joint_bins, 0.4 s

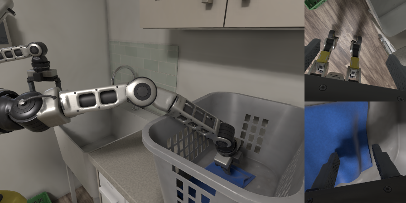R joints 130 72 119 46 62 42 -164, 179 -850 961, 37 -39 -84, 61 -58 53, 55. L joints 105 6 -82 85 104 -100 81, 401 -42 1152, 0 0 -100, 0 -100 0, 110. Torso joints 473. Camera -403 -555 1436, 93 2 -36, 2 -100 1

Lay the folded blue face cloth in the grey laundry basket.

167 88 58 168 149 159 119 127 128 127 128 127 128 128 128 255 128
